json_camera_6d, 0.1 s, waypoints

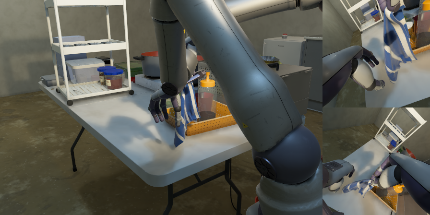R 92 -118 961, 1 94 34, -62 -26 74, 0, tips 17 42 138, 23 55 138, 6 53 138, -12 53 134. L 32 41 954, 15 89 43, 61 26 -75, 55, tips 17 -15 137, 26 -87 138, 6 -87 138, -15 -88 134. Camera 481, -3 -95 -32
{"right": {"position": [0.092, -0.118, 0.961], "rotation": [-0.787, 0.216, -0.578, -0.617, -0.258, 0.744], "gripper": 0.000, "thumb": [0.017, 0.042, 0.138], "index": [0.023, 0.055, 0.138], "middle": [0.006, 0.053, 0.138], "ring": [-0.012, 0.053, 0.134]}, "left": {"position": [0.032, 0.041, 0.954], "rotation": [0.778, -0.379, 0.500, 0.609, 0.260, -0.750], "gripper": 0.055, "thumb": [0.017, -0.015, 0.137], "index": [0.026, -0.087, 0.138], "middle": [0.006, -0.087, 0.138], "ring": [-0.015, -0.088, 0.134]}}

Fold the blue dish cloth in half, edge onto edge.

{"right": {"position": [0.092, -0.118, 0.961], "rotation": [-0.787, 0.216, -0.578, -0.617, -0.258, 0.744], "gripper": 0.000, "thumb": [0.020, 0.072, 0.125], "index": [0.021, 0.037, 0.130], "middle": [0.005, 0.044, 0.134], "ring": [-0.012, 0.054, 0.134]}, "left": {"position": [0.032, 0.041, 0.954], "rotation": [0.779, -0.372, 0.504, 0.608, 0.254, -0.752], "gripper": 0.056, "thumb": [0.017, -0.015, 0.137], "index": [0.026, -0.086, 0.138], "middle": [0.005, -0.088, 0.138], "ring": [-0.015, -0.087, 0.134]}}
